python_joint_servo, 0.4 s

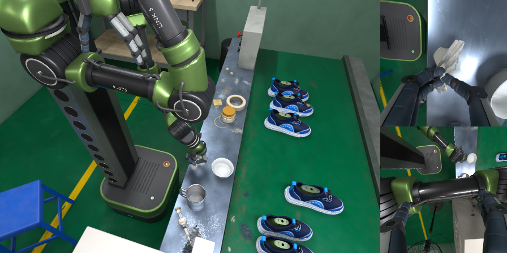R joints -1 77 130 -1 112 0, 262 -217 1399, 0 0 -100, 100 0 0, 126, tips 0 -75 146, 12 74 147, -12 74 147. L joints -47 4 94 -30 -70 -130, 435 -81 764, 1 0 -100, 100 0 1, 0, tips 0 5 142, 12 -6 144, -12 -6 144. Torso joints 606. Camera 573 -612 1680, -19 61 -77, 96 29 -1
right.servo_j([-0.016, 1.349, 2.274, -0.012, 1.963, 0.008])
right.gripper.move(0.126)
right.move_thumb(0.000, -0.075, 0.146)
right.move_index(0.012, 0.074, 0.147)
right.move_middle(-0.012, 0.074, 0.147)
left.servo_j([-0.820, 0.076, 1.636, -0.528, -1.225, -2.265])
left.gripper.move(0.000)
left.move_thumb(0.000, 0.005, 0.142)
left.move_index(0.012, -0.006, 0.144)
left.move_middle(-0.012, -0.006, 0.144)
torso.move(0.606)

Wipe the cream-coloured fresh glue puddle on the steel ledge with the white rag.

right.servo_j([-0.014, 1.347, 2.271, -0.010, 1.967, 0.007])
left.servo_j([-0.825, 0.105, 1.588, -0.529, -1.218, -2.254])
left.move_thumb(0.000, -0.008, 0.135)
left.move_index(0.012, 0.005, 0.139)
left.move_middle(-0.012, 0.005, 0.139)
